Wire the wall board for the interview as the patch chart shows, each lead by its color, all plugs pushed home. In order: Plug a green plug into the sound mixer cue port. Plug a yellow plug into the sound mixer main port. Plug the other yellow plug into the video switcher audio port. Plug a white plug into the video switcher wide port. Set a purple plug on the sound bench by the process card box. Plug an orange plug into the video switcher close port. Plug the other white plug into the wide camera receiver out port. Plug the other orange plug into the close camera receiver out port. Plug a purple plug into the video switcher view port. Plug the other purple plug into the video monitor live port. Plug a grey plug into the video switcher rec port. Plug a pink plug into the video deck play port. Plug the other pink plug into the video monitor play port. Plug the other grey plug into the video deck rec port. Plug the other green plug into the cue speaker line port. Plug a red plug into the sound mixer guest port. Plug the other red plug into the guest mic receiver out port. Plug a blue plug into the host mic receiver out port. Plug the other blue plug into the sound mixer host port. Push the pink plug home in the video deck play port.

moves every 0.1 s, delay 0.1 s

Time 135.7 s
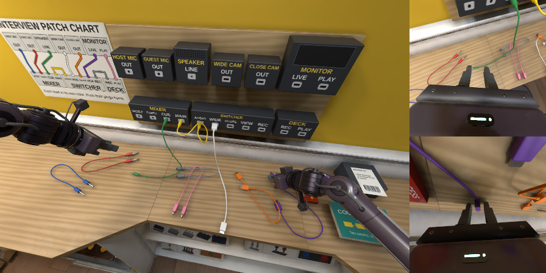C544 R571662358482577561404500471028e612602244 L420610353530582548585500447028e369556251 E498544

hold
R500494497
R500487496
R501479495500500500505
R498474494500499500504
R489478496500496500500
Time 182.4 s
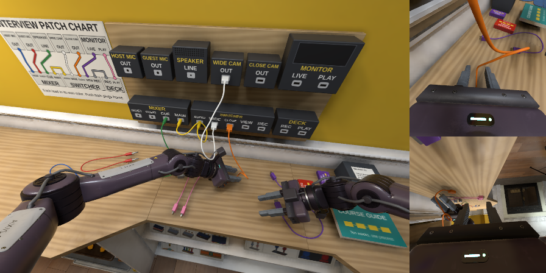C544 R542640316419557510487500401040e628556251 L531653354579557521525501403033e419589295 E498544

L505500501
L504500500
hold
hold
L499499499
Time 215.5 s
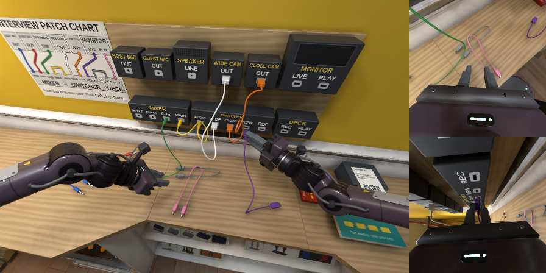C544 R534605363435500576500600500011e624564265 L464634336549579538561500421029e373565261 E498544

R500499503
R500499503
R500499503
R500499502500499500500
R500499502
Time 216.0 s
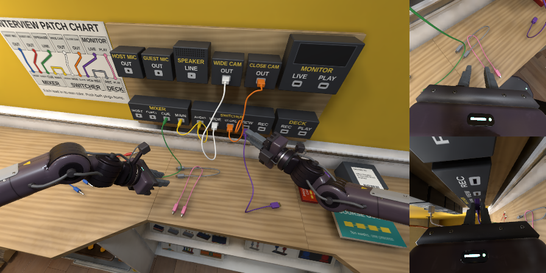C544 R534605365435500576500600500011e623564266 L464634336549579538561500421029e373565261 E498544

R500499502
R500500501
R500500501
hold
R501499501
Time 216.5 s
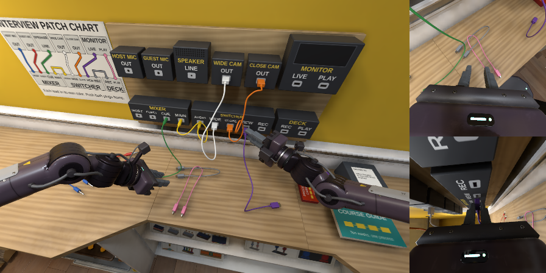C544 R534605366434500575500600500011e623565267 L464633336549579538561500421029e373565261 E498544

R501500502
R500500503
hold
R500500499
hold
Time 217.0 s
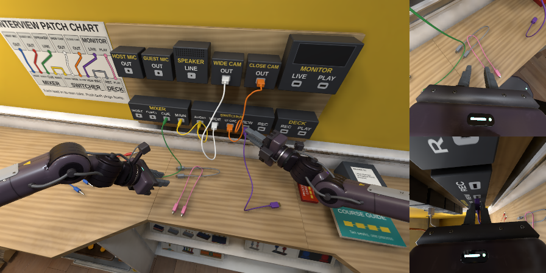C544 R534605367434500575500600500011e623565268 L463633336549578538561500421029e373565262 E498544

hold
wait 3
R500499500
hold
R500499501
R500499503
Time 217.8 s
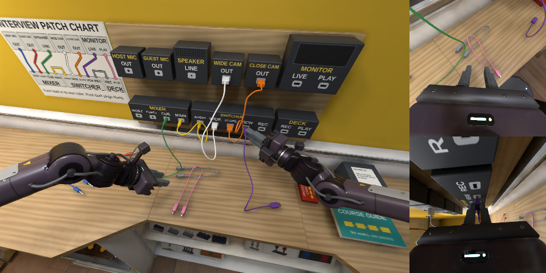C544 R534605367434500575500600500011e623565267 L464633336549579538561500421029e373565262 E498544

hold
R500499504
R500499505
R500499505
R500499505
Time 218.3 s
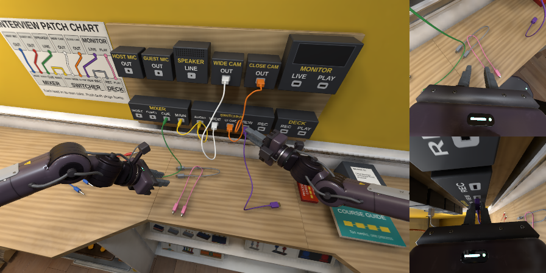C544 R534605368434500575500600500011e623565268 L463633336549578538561500421029e373565262 E498544

R500499506
R501500507
R501500507
R501500508
hold
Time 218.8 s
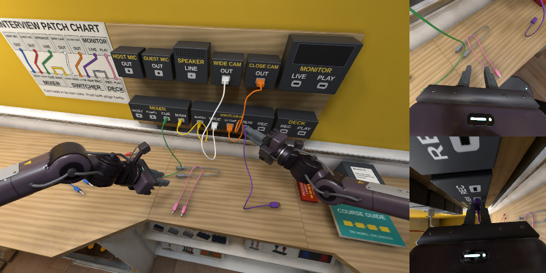C544 R535605369434500575500600500011e622565269 L463633337549578538561500421029e374565262 E498544

R501500507
R501500508500501500500
R501500509
hold
R500500501500500500500
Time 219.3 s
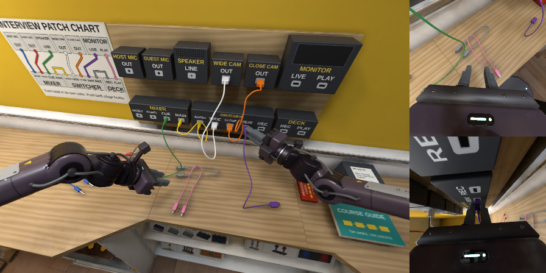C544 R535605370433499575500600501011e622566270 L463633337549578538561500421029e374565263 E498544

R500500501500501500500
hold
hold
hold
hold
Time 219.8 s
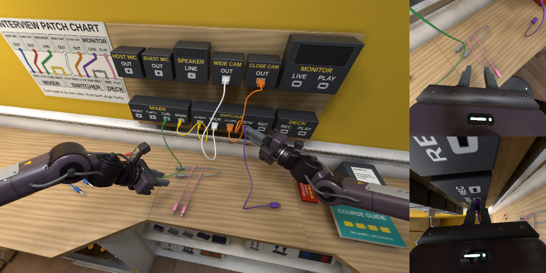C544 R535605369434499575499600501011e622565269 L463634336549579538561500421029e373565262 E498544

R499500501500501499500
R499500499
R499500498
R499500496
hold
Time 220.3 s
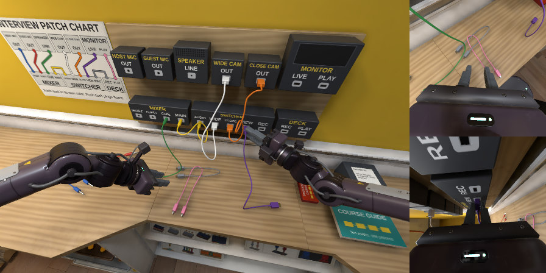C544 R534605369435499576500600501011e622565268 L464634336549579538561500421029e373565261 E498544

hold
R500498498500500500500
hold
hold
hold
R500499499
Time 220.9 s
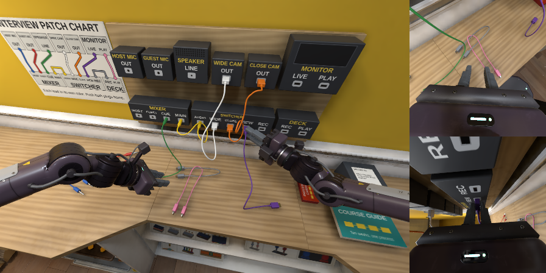C544 R535605368435500576500600501011e623565267 L464633336549579538561500421029e373565261 E498544

hold
hold
hold
R500499498500500500517
hold
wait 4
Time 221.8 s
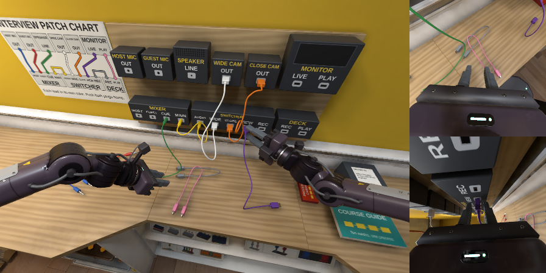C544 R535605368435500576500600501028e623565268 L464633336549579538561500421029e373565261 E498544

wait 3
R501499498500500500504
R504499492
R509500484
R516501477499500500500
R523503474498501499500
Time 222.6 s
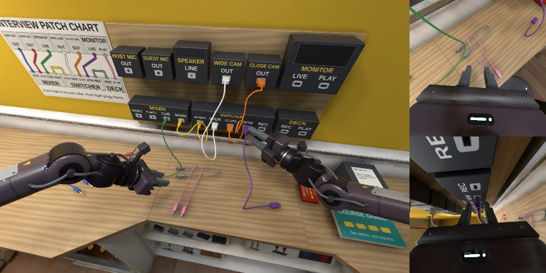C544 R537605365435500576500600501032e624564264 L464634336549579538561500421029e374565261 E498544

R527508477494503496500
R529512481490505493500
R529513485489507492500
R528514487489507492500
R528514487488507492500
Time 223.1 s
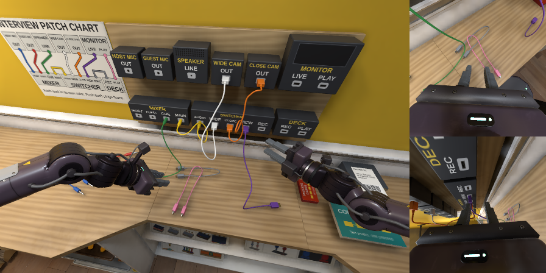C544 R551610354442516580509599487032e629558247 L463633336549579538561500421029e373565261 E498544

R528514487488507491500
R528513487488507491500
R526513487488507492500
R520514488488507492500
R513514489488508492500
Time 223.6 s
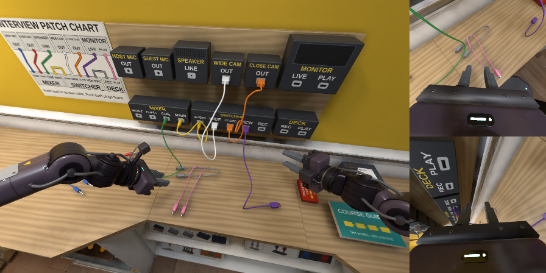C544 R567619348457542580520591463032e629552234 L463633336549579538561500421029e373565262 E498544

R507514491488508492500
R503513492487507491500
R501512492487507491500
R501512491488507492500
R501512491488507492500
